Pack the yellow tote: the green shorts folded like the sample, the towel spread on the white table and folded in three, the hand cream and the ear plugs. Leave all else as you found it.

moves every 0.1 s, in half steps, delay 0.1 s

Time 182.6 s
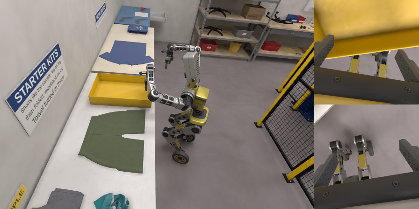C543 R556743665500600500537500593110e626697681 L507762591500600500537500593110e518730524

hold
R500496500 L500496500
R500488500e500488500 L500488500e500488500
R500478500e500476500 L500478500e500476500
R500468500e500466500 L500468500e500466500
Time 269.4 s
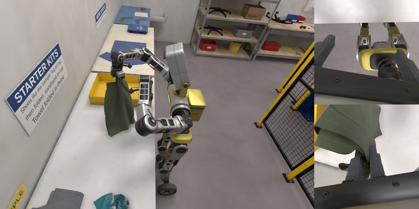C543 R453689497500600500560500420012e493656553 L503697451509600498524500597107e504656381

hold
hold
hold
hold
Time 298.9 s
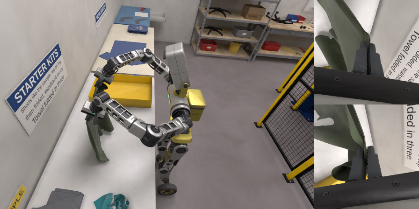C543 R420681475444583499417444499005e495647532 L422687411450586511414450499003e510659371

R492504490 L487478483488492509500
R494504491 L488480485488494509500e503480511
R495504492 L488480488489494507500
L494486494494496506500
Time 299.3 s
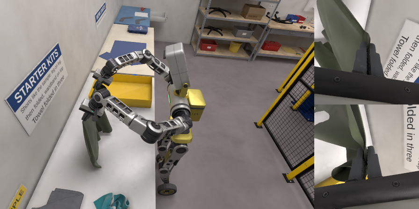C543 R418682473443582499418443499005e494648530 L419683408445583500417445499003e510655374

hold
L501500498
hold
hold
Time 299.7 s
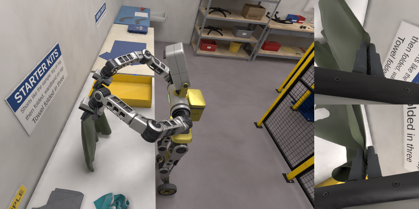C543 R418682473443582499418443499005e494648530 L419682408444583499417444499003e511655373

hold
hold
hold
R500500500
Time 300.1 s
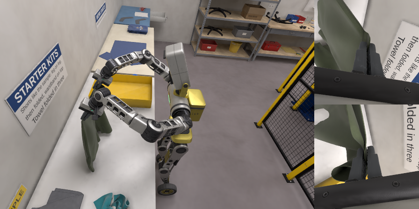C543 R418682473443582499418443499005e494648530 L419682408444583500417444499003e511655373

hold
hold
hold
hold
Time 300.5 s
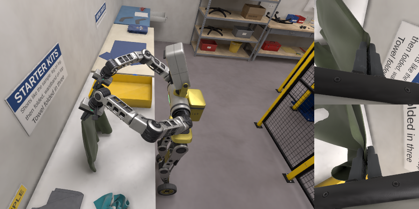C543 R418682473443582499418443499005e494648530 L419682408444583500417444499003e511655373

hold
hold
hold
hold
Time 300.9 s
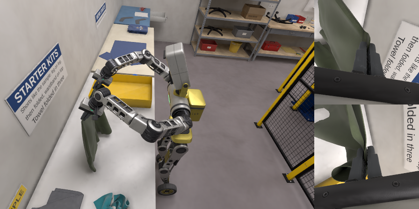C543 R418682473443582499418443499005e494648530 L419682408444583500417444499003e511655373

hold
hold
hold
hold
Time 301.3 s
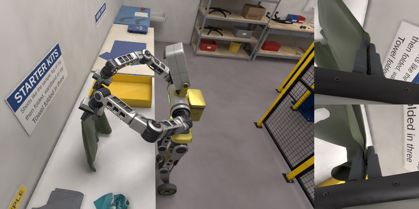C543 R418682473443582499418443499005e494648530 L419682408444583500417444499003e511655373

hold
hold
hold
hold
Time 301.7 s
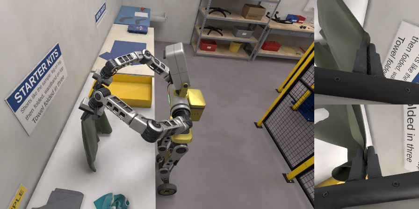C543 R418682473443582499418443499005e494648530 L419682408444583500417444499003e511655373

hold
hold
hold
hold
hold
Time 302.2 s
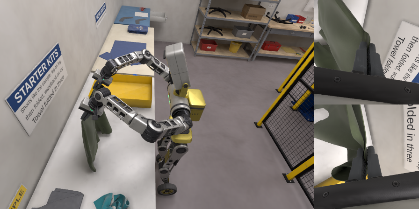C543 R418682473443582499418443499005e494648530 L419682408444583500417444499003e511655373

hold
hold
hold
R506512501504496500500 L505512499
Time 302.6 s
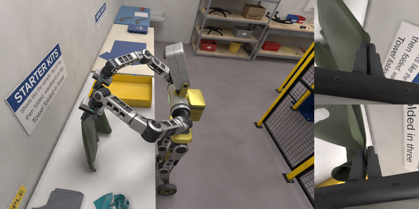C543 R418682473443582499418443499005e494648530 L419682408444583500417444499003e511655373

R513524501507490500500 L513526498
R519532500509488501500 L518534497
R521534501509486501500 L520534498
R523536500509486501500 L523536497
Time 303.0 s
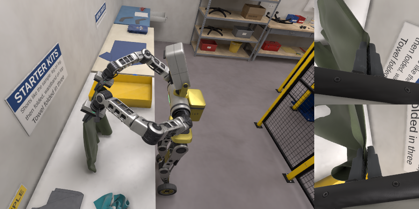C543 R421688473443582499418443490005e494648533 L422688407443582499418443499003e513658369

R527536502510488499500 L527536498
R531536500509488501500 L532536498
R535536500507490500500 L536536499
R539538501507490500500e508492514 L539538498
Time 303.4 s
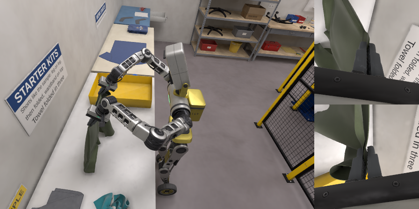C543 R427695473443582499420444479005e494648537 L428696407443582499418443499003e517661364

R542538500509488501500 L542538500
R547538500510488499500 L545538499
R547538500508488498500 L547538500
R547538500508488498500 L547538500
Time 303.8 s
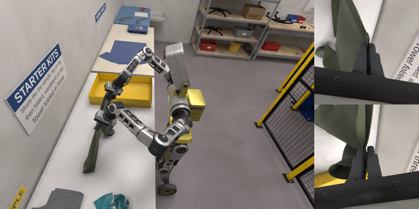C543 R436704473443582499422446469005e495647540 L437704408443582500418443499003e522664359

R547538500509488501500 L545540499
R547540500507490500500 L545542499e523514481
R545542499505492499500 L545542499e521514485
R542542500505492499500 L542540500498500499500e521512485
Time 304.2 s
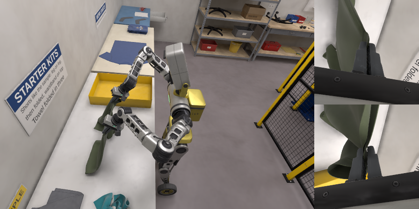C543 R446712474443582499425448460005e496647541 L447713408443582500418443499003e527668354

R542540500505492499500 L540540499499500497500e518516485
R539538501505494499500 L540538499
R539538501505494499500 L539538498
R537536501505494499500 L536536499
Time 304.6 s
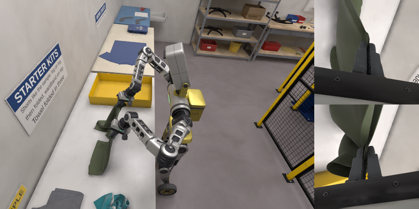C543 R454721474443582499427450454005e495648540 L455721408444583499417444499003e531672351

R535534500504494498500 L535534500
R531532500504494498500 L533530499
R529530502504496498500e497500486 L529528499499500497500
R528526501503496499500 L526528500
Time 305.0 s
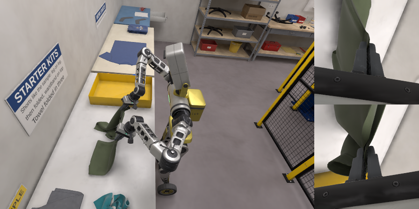C543 R462728474445583499429452449005e494649538 L463728408444583499417444499003e534676349

R523522500503496499500 L523524500
R513514501 L514514499
hold
R502500501
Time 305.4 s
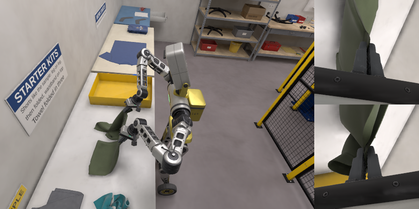C543 R465732474445583499429453447005e493649536 L466732408445584499416445499003e535677348

hold
hold
hold
hold
